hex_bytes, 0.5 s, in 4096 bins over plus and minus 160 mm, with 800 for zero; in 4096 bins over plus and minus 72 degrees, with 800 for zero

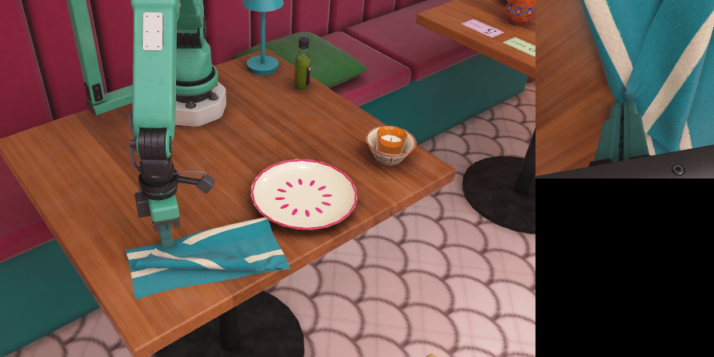R -187 814 799, 0 100 -5, 29 -5 -96, 1. Camera 1578, 1 64 77, 100 -1 0

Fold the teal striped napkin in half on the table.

7D28B965E8027FE838FFF
